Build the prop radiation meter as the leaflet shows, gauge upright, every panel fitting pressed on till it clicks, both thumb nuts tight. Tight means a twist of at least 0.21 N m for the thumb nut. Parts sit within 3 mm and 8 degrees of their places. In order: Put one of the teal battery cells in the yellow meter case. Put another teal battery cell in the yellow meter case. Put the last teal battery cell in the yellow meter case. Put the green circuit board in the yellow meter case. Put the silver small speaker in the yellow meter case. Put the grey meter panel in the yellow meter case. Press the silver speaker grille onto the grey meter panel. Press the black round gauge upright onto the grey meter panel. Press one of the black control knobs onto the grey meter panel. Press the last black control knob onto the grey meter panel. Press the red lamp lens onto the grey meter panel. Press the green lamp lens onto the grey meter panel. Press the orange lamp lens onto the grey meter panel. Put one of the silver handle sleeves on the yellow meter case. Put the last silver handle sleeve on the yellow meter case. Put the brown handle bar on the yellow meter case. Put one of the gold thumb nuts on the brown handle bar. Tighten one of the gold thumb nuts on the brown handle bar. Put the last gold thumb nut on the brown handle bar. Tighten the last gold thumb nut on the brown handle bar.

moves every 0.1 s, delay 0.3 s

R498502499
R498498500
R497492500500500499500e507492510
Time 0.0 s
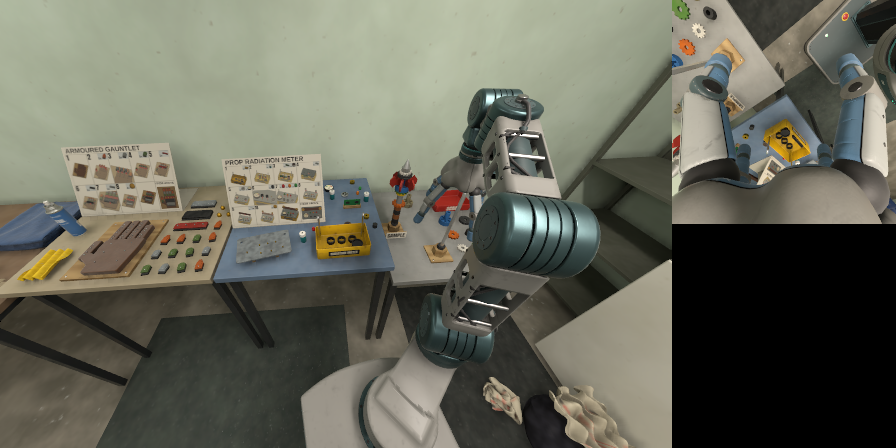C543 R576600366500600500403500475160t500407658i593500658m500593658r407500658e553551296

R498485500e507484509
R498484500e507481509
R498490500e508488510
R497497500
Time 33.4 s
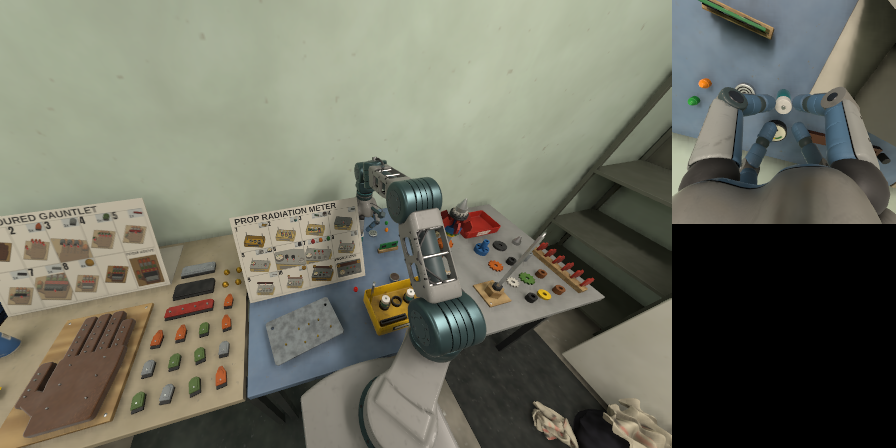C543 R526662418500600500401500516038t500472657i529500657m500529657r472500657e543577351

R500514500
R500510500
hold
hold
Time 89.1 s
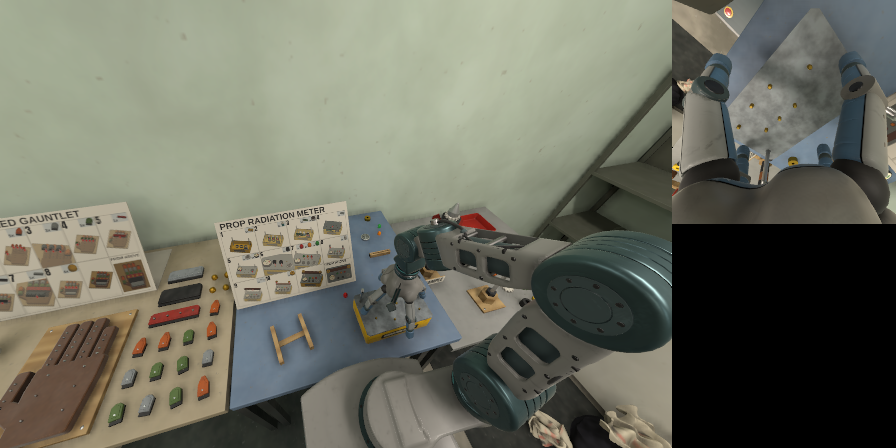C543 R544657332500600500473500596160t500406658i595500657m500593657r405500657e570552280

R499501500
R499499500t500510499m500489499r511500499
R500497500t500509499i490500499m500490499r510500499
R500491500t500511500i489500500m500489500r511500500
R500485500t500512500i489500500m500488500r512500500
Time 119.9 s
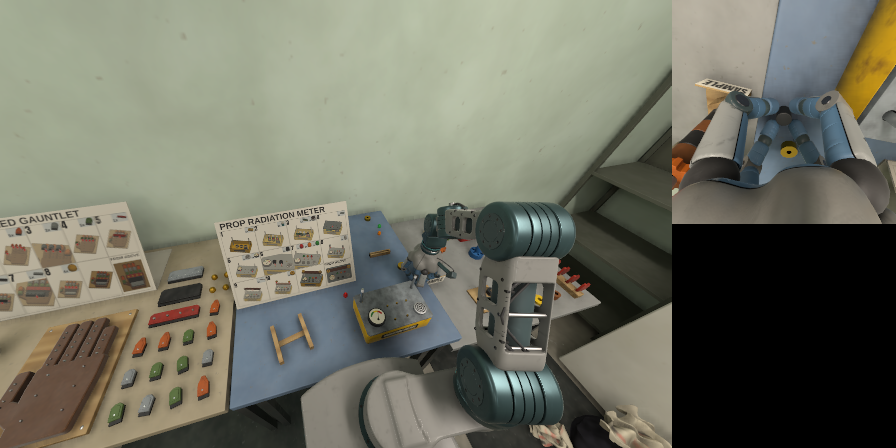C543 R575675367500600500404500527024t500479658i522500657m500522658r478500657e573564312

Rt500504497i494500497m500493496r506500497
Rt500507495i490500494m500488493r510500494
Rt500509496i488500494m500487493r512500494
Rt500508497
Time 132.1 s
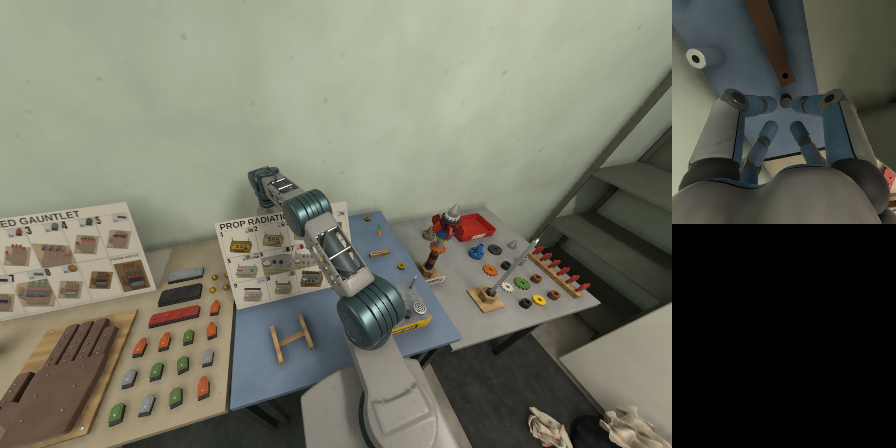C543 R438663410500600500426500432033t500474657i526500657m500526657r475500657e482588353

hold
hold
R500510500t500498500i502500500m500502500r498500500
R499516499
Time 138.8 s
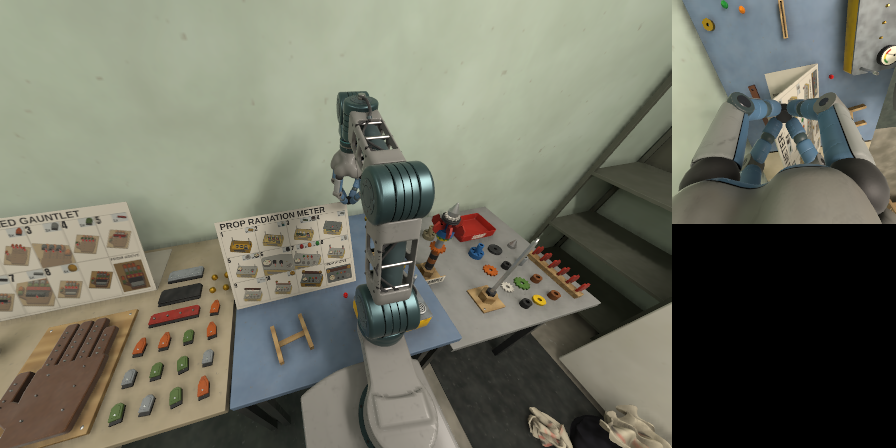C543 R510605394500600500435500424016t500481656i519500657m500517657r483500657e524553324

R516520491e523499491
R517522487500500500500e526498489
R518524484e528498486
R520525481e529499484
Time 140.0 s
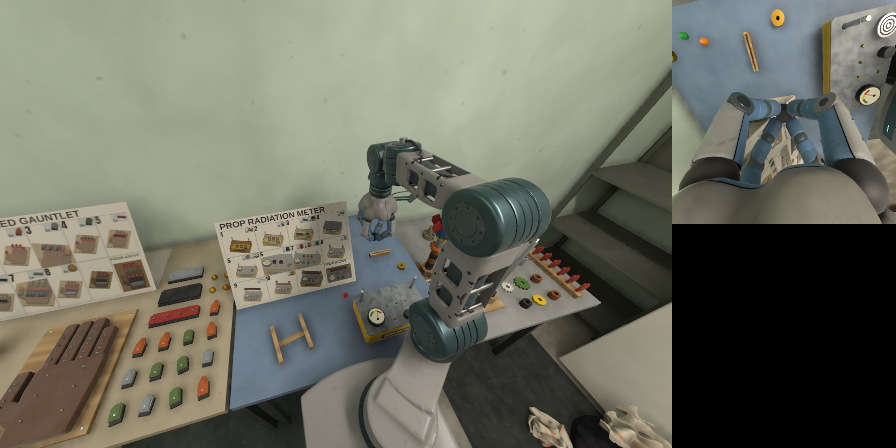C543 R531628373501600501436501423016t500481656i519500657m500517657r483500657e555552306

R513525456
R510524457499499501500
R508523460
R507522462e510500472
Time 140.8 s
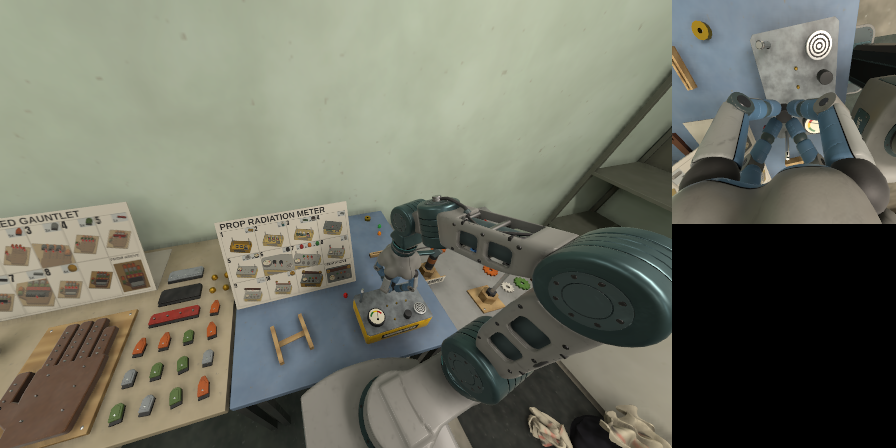C543 R542646338500600500437501423016t500481656i519500657m500517657r483500657e571551279

R502511481
R501510487
R501508493
Ri488499494m501490495r511499495
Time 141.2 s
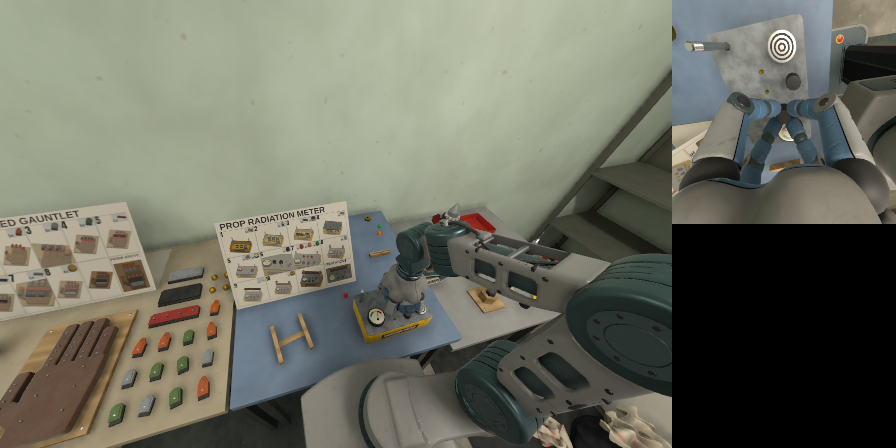C543 R543650326500600500437501423016t500481656i519500657m500517657r483500657e573551270

Ri488499494m501490495r511499495
Ri488499494m501490495r510499495
Ri488499494m501490495r511499495
Ri488499494m501490495r511499495
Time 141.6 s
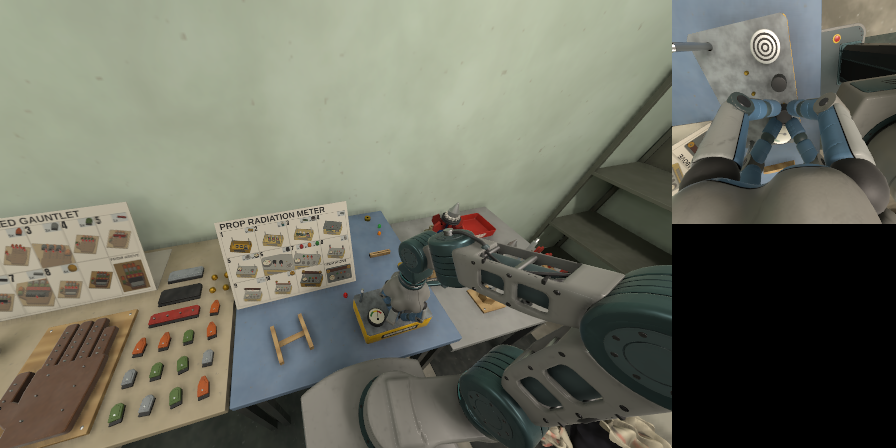C543 R543652322500600500437500423016t500481656i519500657m500517657r483500657e574551268

Ri488499494m501490495r511499495
Ri488499494m501490495r511499495
Ri488499494m501490495r511499495
Ri488499494m501490495r511499495
Ri488499494m501490495r511498495
R499507500i488498494m501490495r511498495
R498511500i488498494m501490495r511498495
R498514499i488498494m501490495r511498495
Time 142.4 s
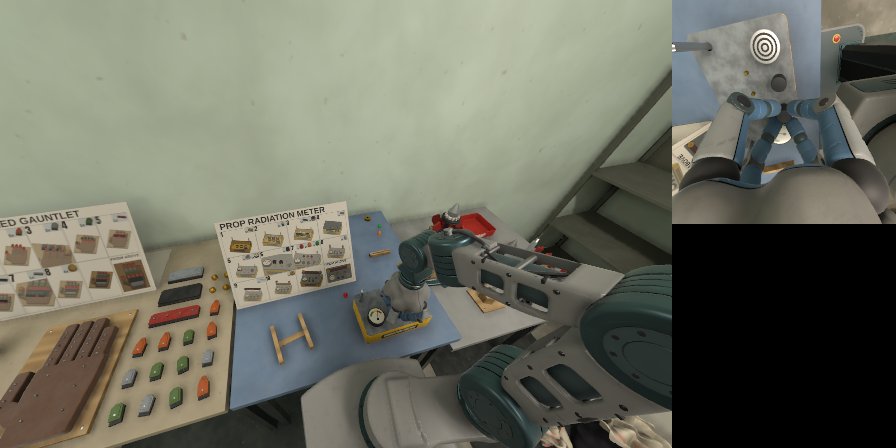C543 R543652322500600500437500423016t500481656i519500657m500517657r483500657e574551268

R499514499i488498494m501490495r511498495
R499513499i488498494r511498495
R500512500i488498494r511498495
R500511500i488498494r511498495
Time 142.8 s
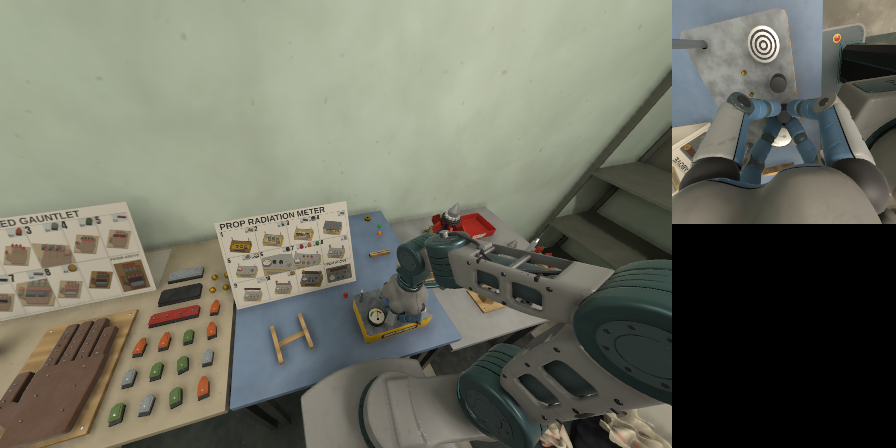C543 R543654322500600500437500423016t500481656i519500657m500517657r483500657e573551269

R500511500i488498494r511498495
R500510500i488498494r511498495
Ri488498494r511498495
R500506500i488498494r511498495
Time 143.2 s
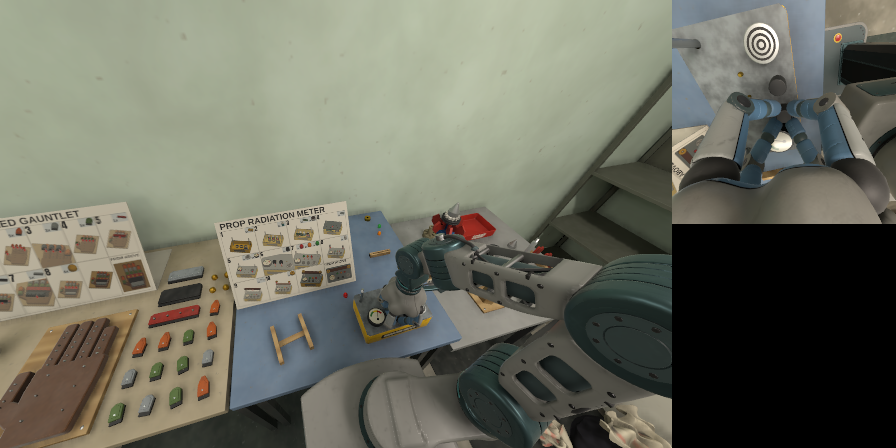C543 R542657322500600500437500423016t500481656i519500657m500517657r483500657e572551271

R500503500i488498494r511498495
R500501500i488498494r511498495
Ri488498494r511498494
Ri488498494r511498494
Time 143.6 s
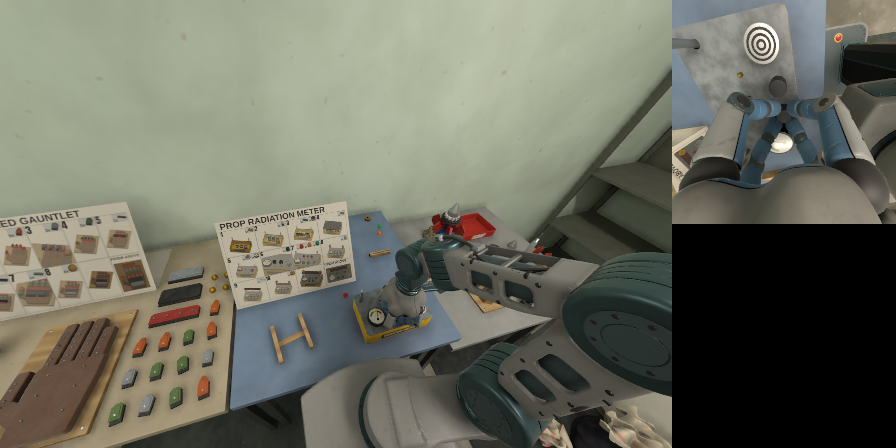C543 R542658322500600500437500423016t500481656i519500657m500517657r483500657e572551271

Ri488498494r511498494
Ri488498494r511498495
Ri488498494r511498495
Ri488498494r511498495
Rt500505498i490498495m500492497r509498496
Rt500504499i492498496m500494498r507498497
Ri492498496r507498497
Rt500504498i492498496r508498497
Ri492498496m500494497r508498497
R500506500i492498496r508498497
R500507500i492498496r508498496
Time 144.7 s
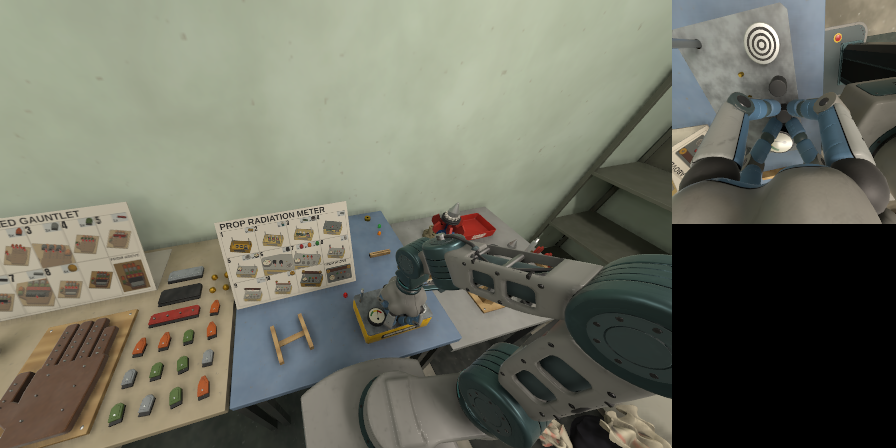C543 R543657322500600500437500423017t500481657i519500657m500517657r483500657e572551271

R500507500i492498496r507498496
Ri491498496r508498496
Rt500505498i491498496r508498496
Ri491498496r508498497
Ri491498496m500493497r508498497
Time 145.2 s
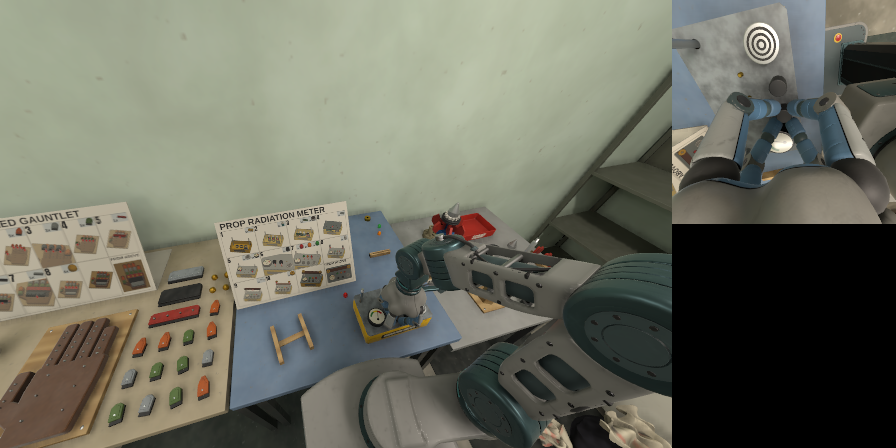C543 R543657322500600500437500423017t500481657i519500657m500517657r483500657e572551271

Ri490498496r508498496
Ri490498496r509498496
Ri490498495m500492496r509498495
Ri490498494r509498495
Rt500506497i489498494r509498495
Ri490498495r509498496
Rt500503499i494499498m500495498r506499498
Rt500501500i499500500m500499500r501500500
R500504501t500498500i502500500m500502500r498500500
Rt500496500i504500500m500504500r496500500
R500501500t500495500i504500500m500504500r496500500
R500493499t500497500i503500500m500503500
R500485499500501500500i502500500m500505500r495500500
R499477501500503500500t500499500
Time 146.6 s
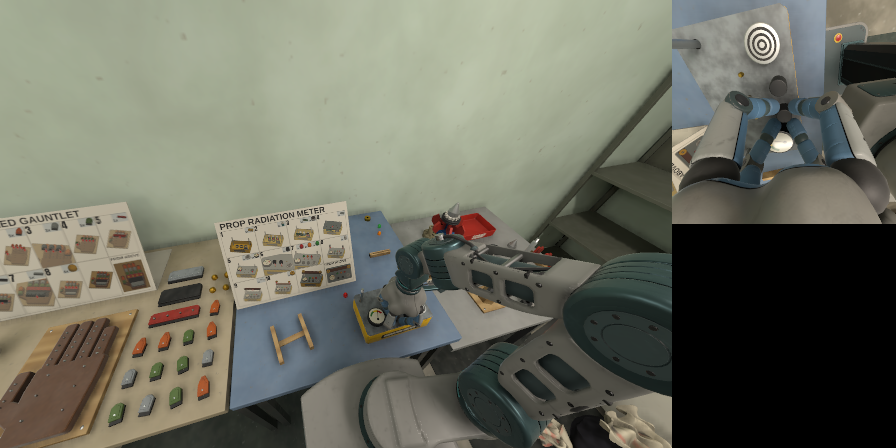C543 R543657322500600500437500423023t500478657i522500657m500520657r480500657e572551271

R496470504500505500500i501500500e504500488
R491464507499508500500i501500500e501500493
R483464511499510500500
R472473519499512500500
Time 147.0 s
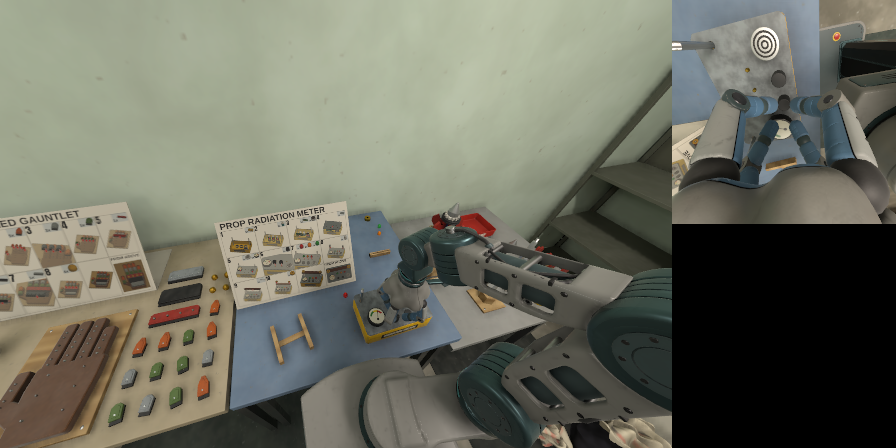C543 R542647322500600501434500425030t500475657i524500657m500525657r475500658e575552267

R463487525499514500500
R459501529500515500500
R459512531500516500500
R460519530500516500500
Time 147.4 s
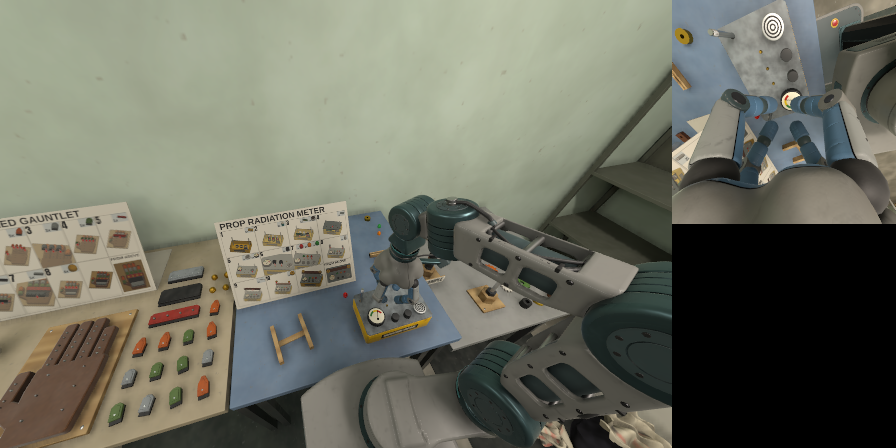C543 R534632328500600500423500436031t500475657i525500657m500525657r475500658e574552268

R462525529500517500500
R465532528501517500500
R472539525501517500500
R483546518501515501500e477513524
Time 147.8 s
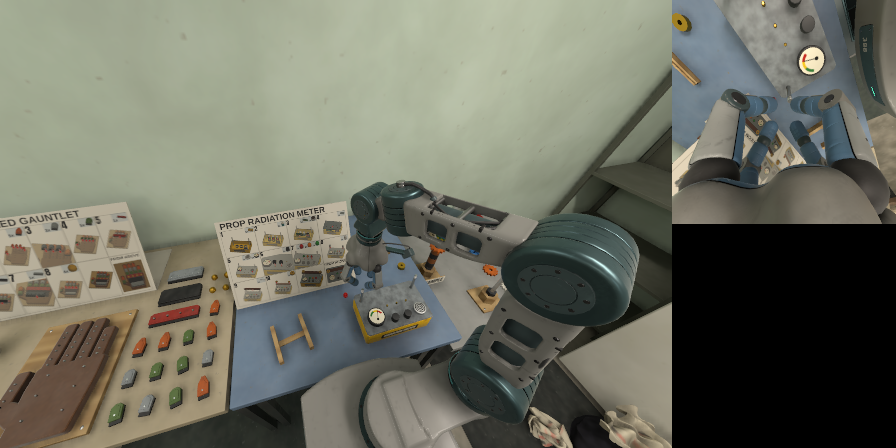C543 R517635341500600499411500455032t500475657i525500657m500525657r475500658e564552286

R492549511501512501500e483513516
R499545505501509501500e488511511
R501538502501506501500
R502530501501503501500
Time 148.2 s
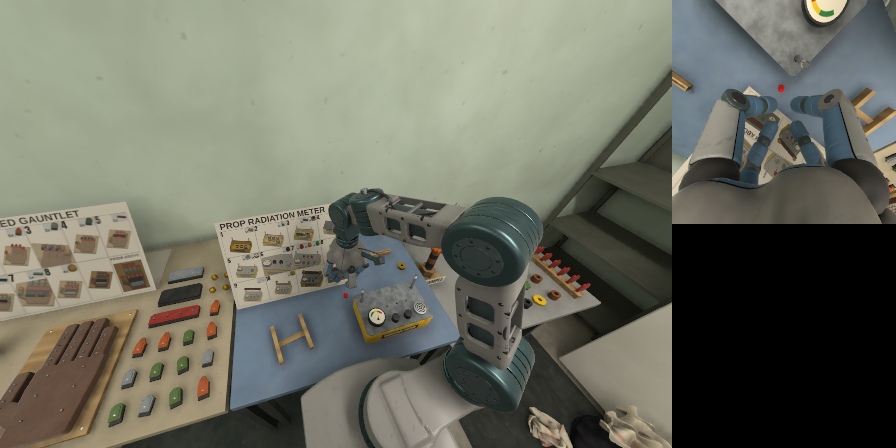C543 R507651350501600499403501477032t500475657i525500657m500525657r475500658e552557301

R502521500500502500500
R501512500500501500500
hold
R500505499
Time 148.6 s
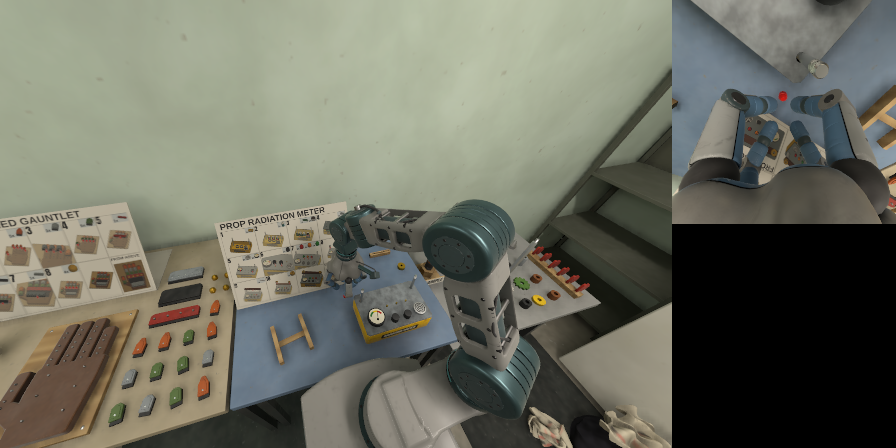C543 R507664351500600500401500484032t500475657i525500657m500525657r475500658e548561305

hold
hold
hold
hold
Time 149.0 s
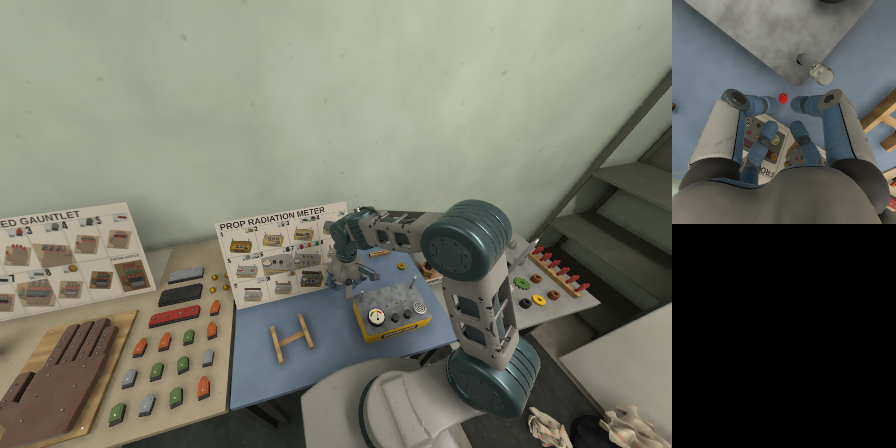C543 R507665351500600500401500485032t500475657i525500657m500525657r475500658e547562306

R500510501
R500516501
R500522500
R501524500
R501523500
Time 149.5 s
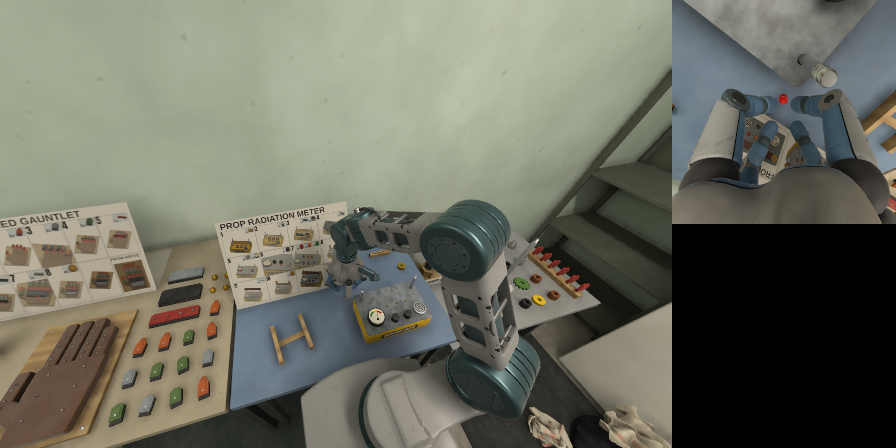C543 R507666351500600500401500485032t500475657i525500657m500525657r475500658e547562306

R500520500
R500517499
R500514499
R501510500
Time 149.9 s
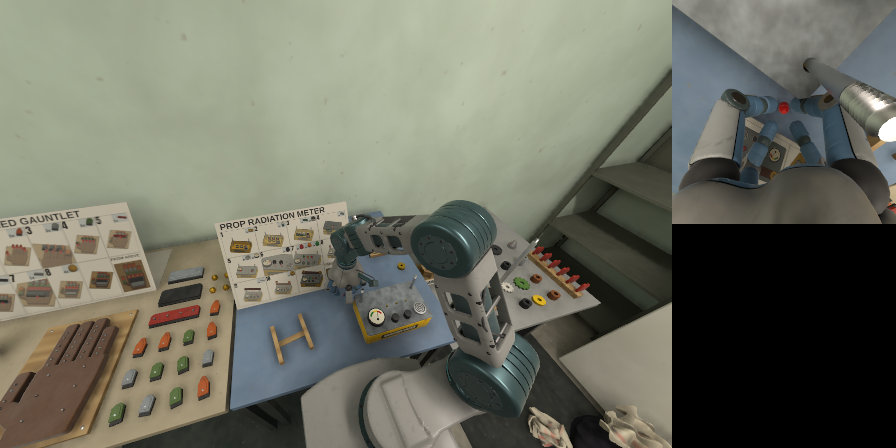C543 R507674351500600500401500485032t500475657i525500657m500525657r475500658e545564309

R500507500
hold
hold
Rt500504500i496500500m500496500r504500500
hold
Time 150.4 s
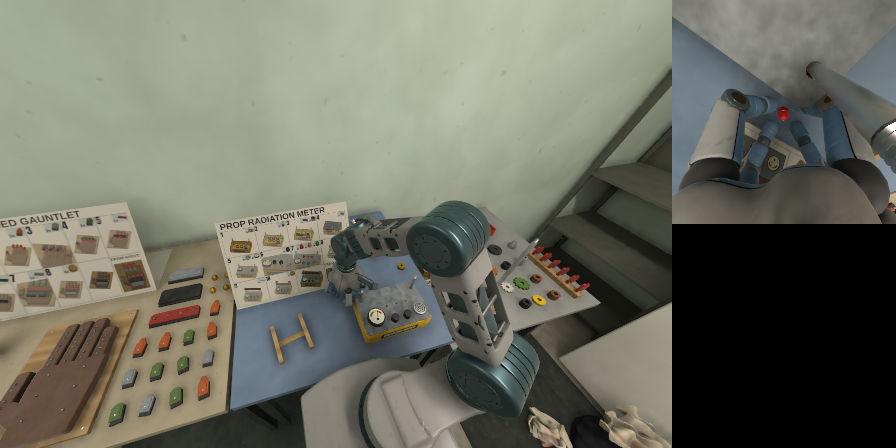C543 R507677351500600500401500485031t500475657i525500657m500525657r475500657e544565310

Rm500496500r504500500
Rt500504500i496500500m500496500r504500500
Ri496500500m500496500r504500500
Rt500504500i496500500m500496500r504500500
Rt500504500i496500500m500496500r504500500
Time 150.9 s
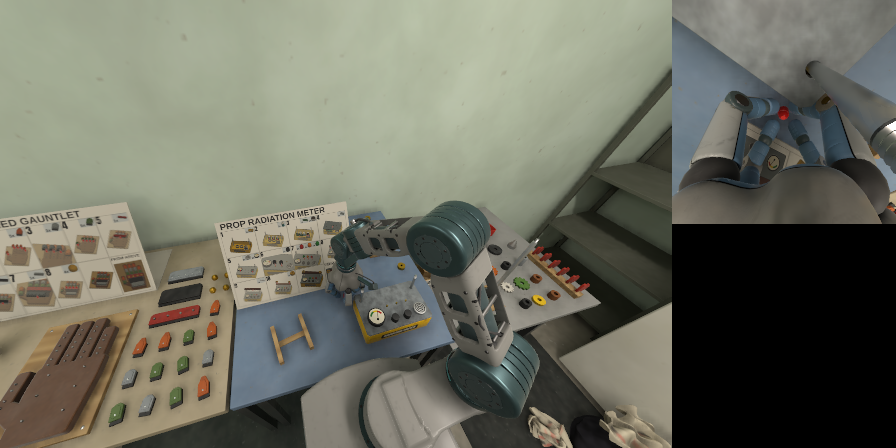C543 R507677351500600500401500485024t500479657i522500657m500522657r478500657e544565310

Rt500504500i496500500m500496500r504500500
Rt500504500i496500500m500496500r504500500
Rt500499500i496500500m500501500r504500500
Rt500501499i497500498m500497498r503500498
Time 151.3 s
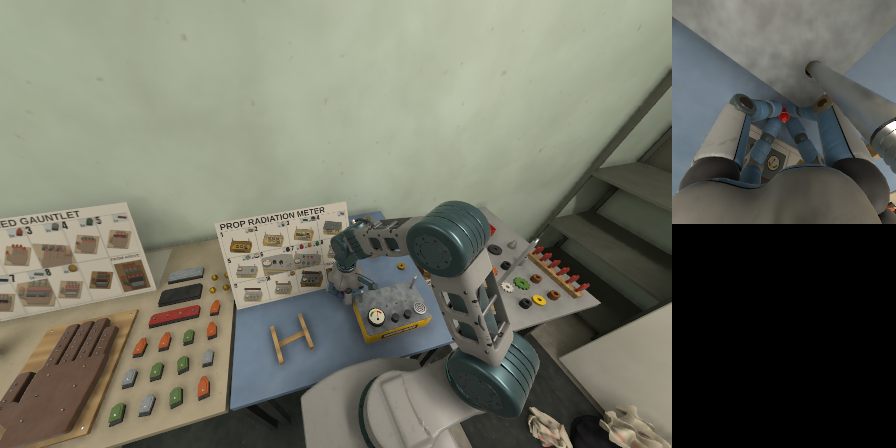C543 R507677351500600500401500485015t500484657i517500657m500517657r483500657e544565310

Rt500504497i493500496m500492496r507500496
Rt500507496i490500494m500489494r510500494
Rt500506497m500490495
Rm500491496
Rt500505498i491500496r509500496
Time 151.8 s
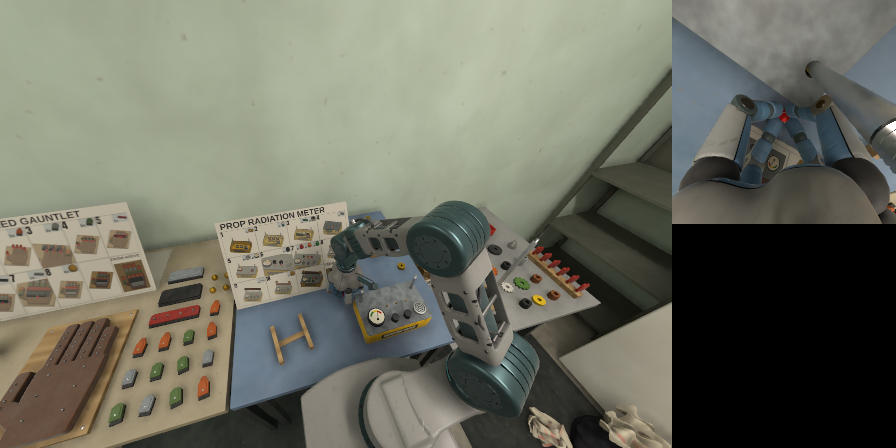C543 R507677351500600500401500485011t500485656i515500657m500516657r485500657e544565310

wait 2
R501498500
R501488499
R500477500
R500470501
R501462504e513490486
R505458506e515491486
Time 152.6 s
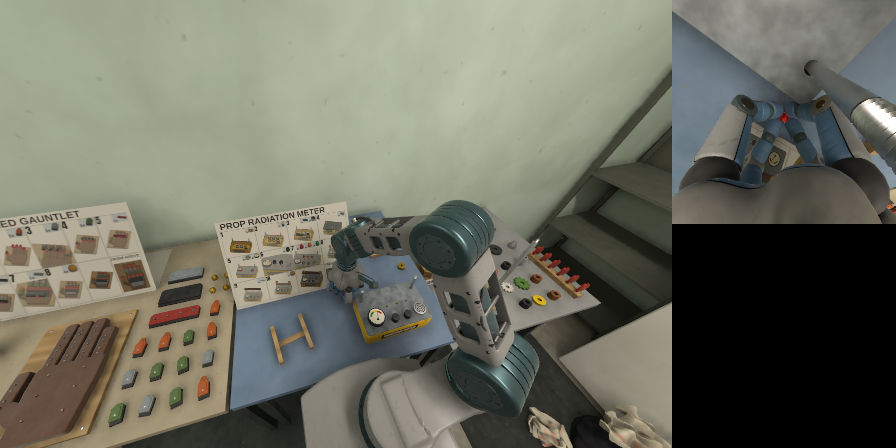C543 R507673351500600500401500485011t500485656i515500657m500515657r485500657e545564309

R518463505
R530473504500499500500
R541487496500498500500
R547498487
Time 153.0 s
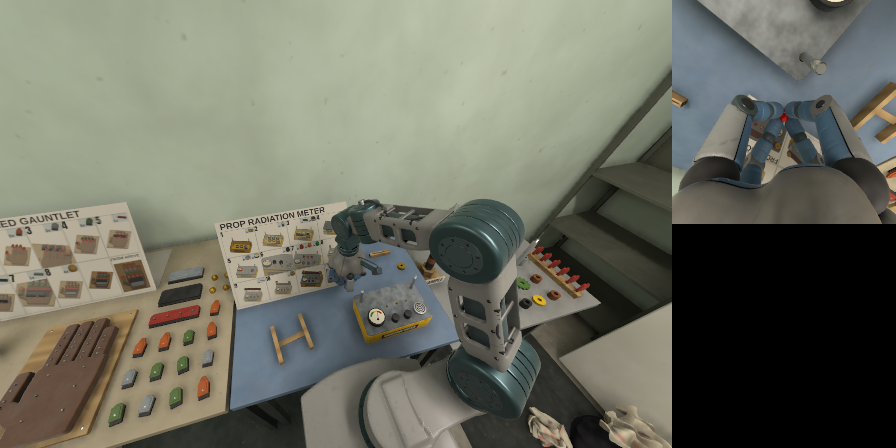C543 R508656352500600500401500485011t500486656i515500657m500515657r485500657e550559303

R548505480499498499500
R548507477
R546510478
R543511480
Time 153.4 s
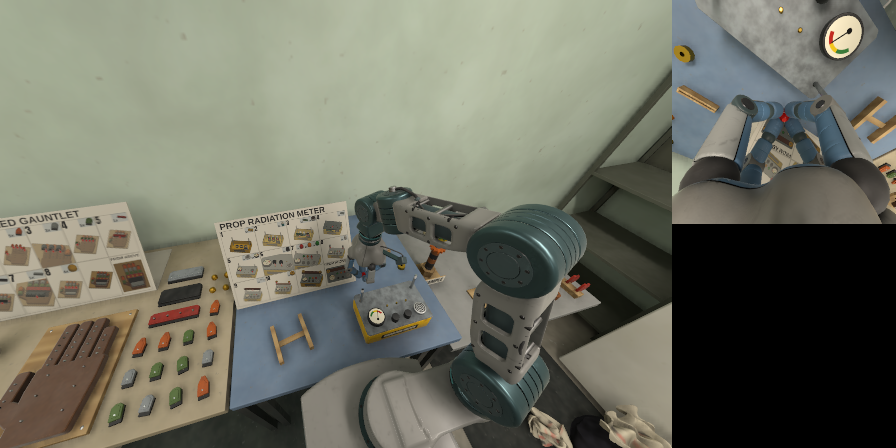C543 R524647350499600501401499483011t500486656i515500657m500515657r485500657e560555294

R538514483
R531516486
R522515490
R514513494
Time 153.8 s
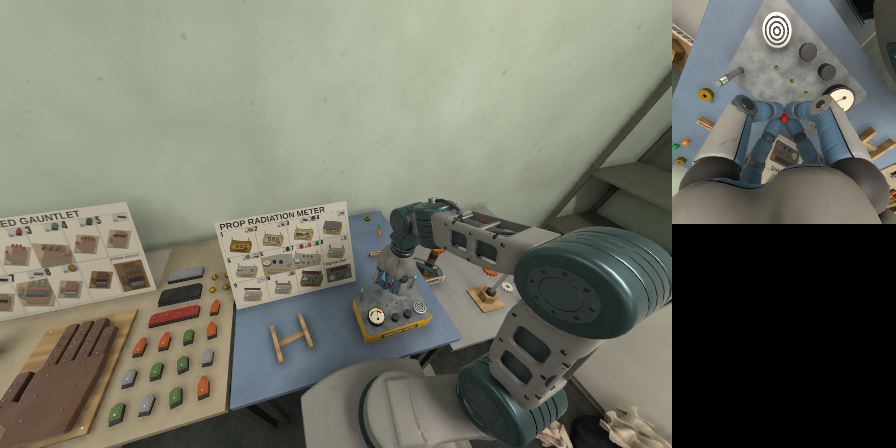C543 R544649341500600500402500482011t500486656i515500657m500515657r485500657e568553281

R507510497
R503507499
hold
hold
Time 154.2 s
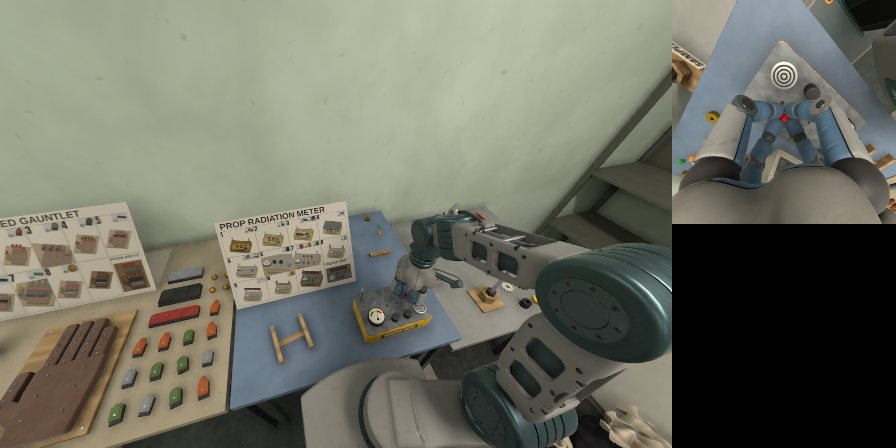C543 R554653337500600500402500482011t500486656i515500657m500515657r485500657e570552277

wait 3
R499509501
R499512502
R499514502
R500513501
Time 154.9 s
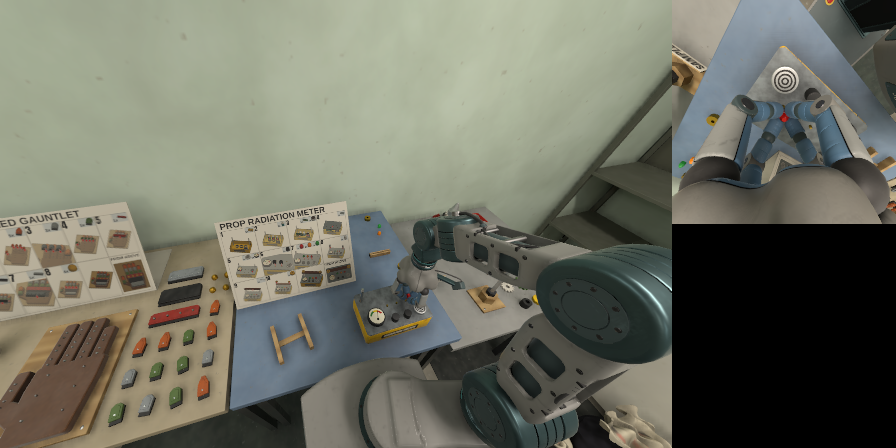C543 R555653336500600500402500482011t500486656i515500657m500515657r485500657e570552277

R500512500
R500511500m500490495
R500511500
R500510500
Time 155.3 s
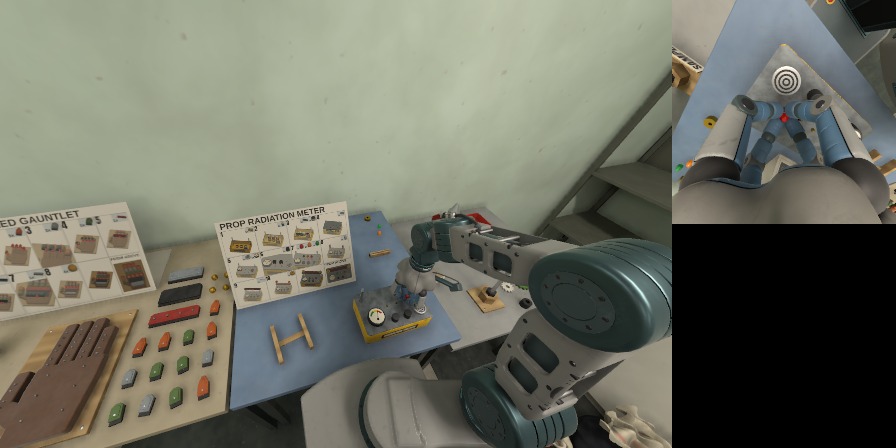C543 R554657337500600500402500482011t500486656i515500657m500515657r485500657e569553279

R500508500
hold
R499504500
R499501500
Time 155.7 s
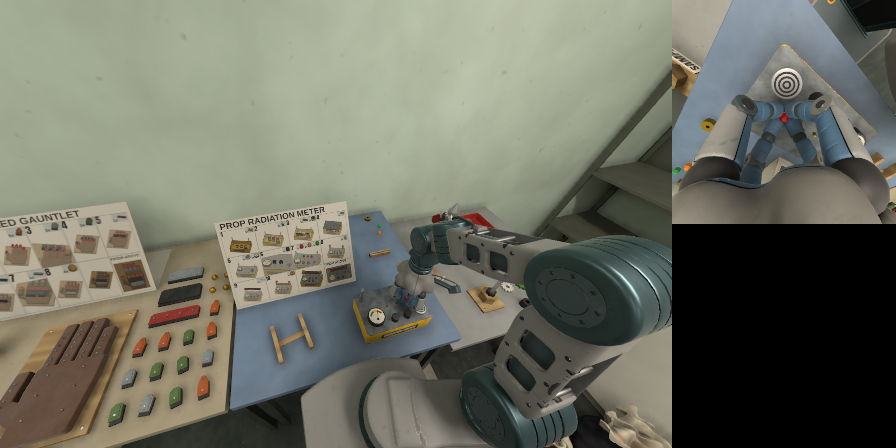C543 R554659337500600500402500482011t500486656i515500657m500515657r485500657e569553280

hold
R500503500
hold
hold
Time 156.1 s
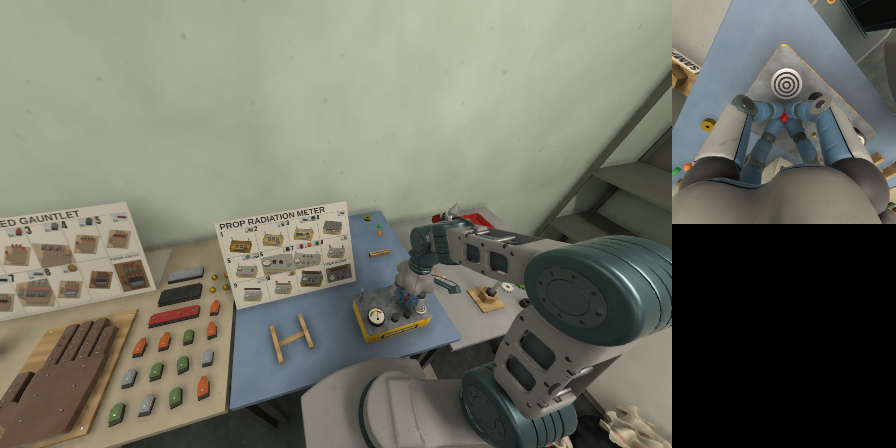C543 R554659337500600500402500482010t500486656i515500657m500515657r485500657e569553280

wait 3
R500506500
R500507500
hold
hold
R500505500
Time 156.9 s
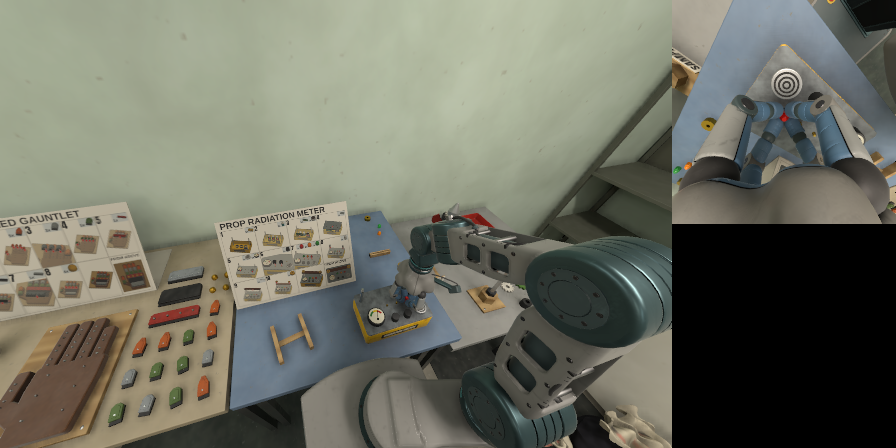C543 R554658337500600500402500482010t500486656i515500657m500515656r485500657e569553280

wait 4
Rt500503499i496500498m500495498r504500498
R500504500t500499500i499500500m500501500r499500500
R500503500t500498500i502500500m500502500r498500500
R500501500t500496500i504500500m500504500r496500500
R500495500
R500488500t500497500i504500500m500503500r496500500
R499478501500502500500t500497500i503500500m500502500
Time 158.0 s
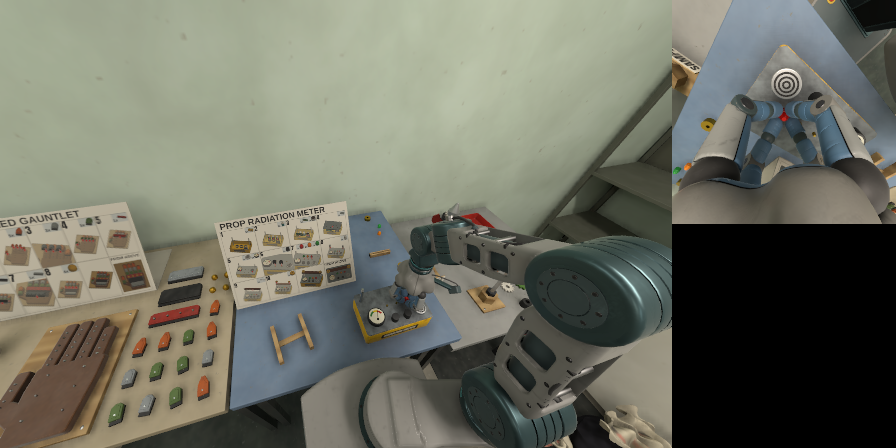C543 R554659337500600500402500482013t500484656i516500657m500516657r484500657e569553280

R498471505500504500500t500498501m500502501
R498468514500507500500t500498501
R498469524500510500500i501500501r499500501
R497482537499513500500m500501500
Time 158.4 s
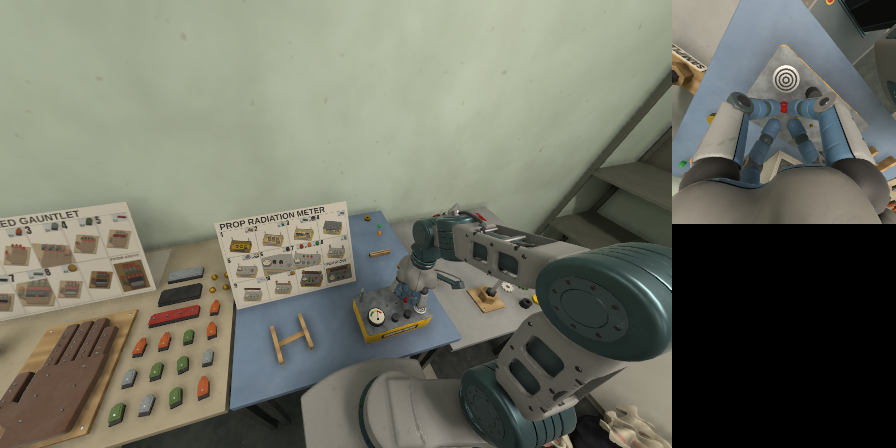C543 R554651337500600500401500483020t500480656i520500657m500520657r480500657e570552276

R495497547499514500500e490508542
R495509553500514500500
R496516552501514500500
R497519552501514500500
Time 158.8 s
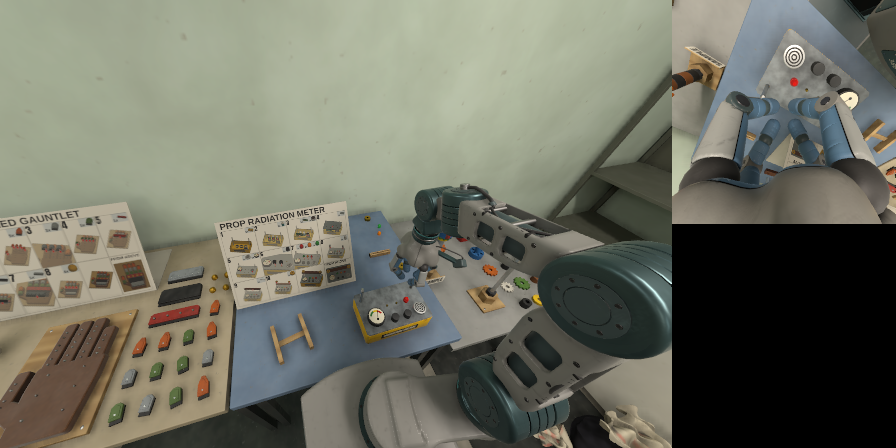C543 R553637347500600500400500497024t500479657i521500658m500521658r479500657e570552280

R498521552500514500500
R499522550501513500500
R500523550501512500500
R500524551501512500500
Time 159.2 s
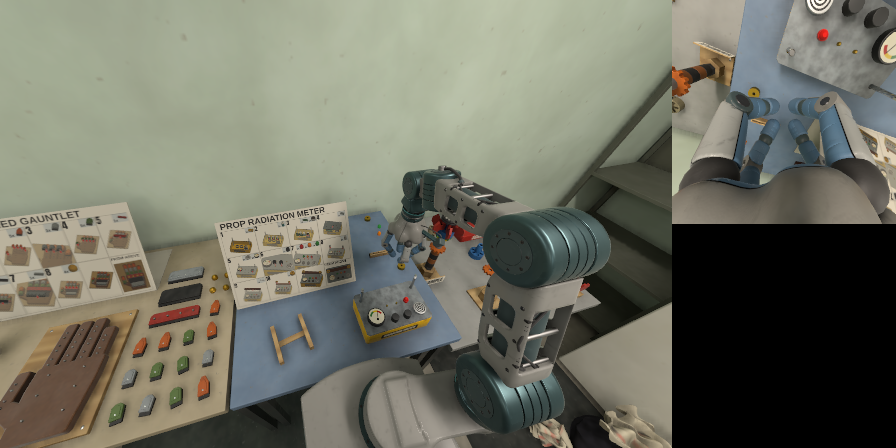C543 R552641368500600499401500517024t500478657i522500658m500522658r478500658e566557300

R500524552501512499500
R499524552501511499500e491527546
R497523551501510500500e492530544
R497522551501510500500
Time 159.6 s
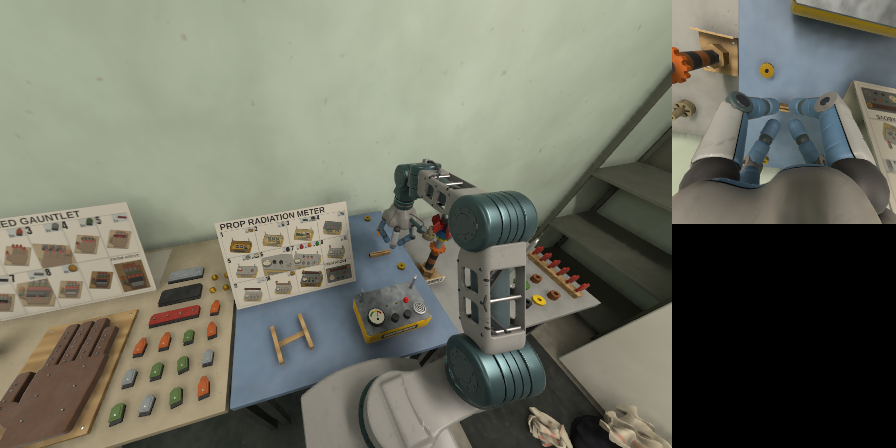C543 R552648389499600499406500535024t500478657i522500658m500522658r478500658e563565321

R497521551501510500500
R497521551501508500500
R498521549502507500500
R498520543502506499500
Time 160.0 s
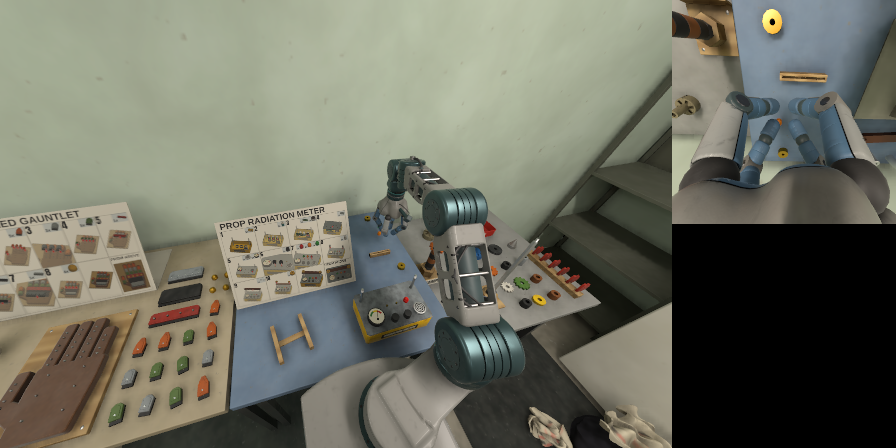C543 R551655411500600499413500549024t500478657i522500658m500522658r478500658e560577341

R498518535501505499500
R498515526501503500500
R500513519501502500500
R500510511
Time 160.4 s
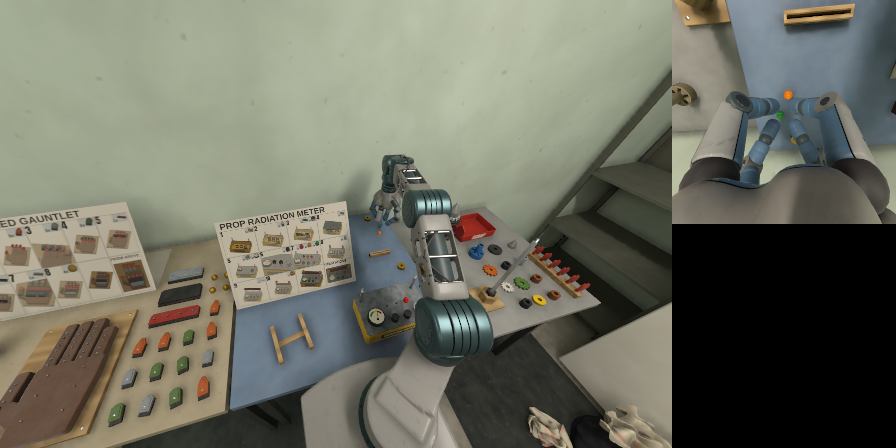C543 R550661430500600499418500558024t500478657i522500658m500522658r478500658e554590359

hold
hold
hold
R500505500
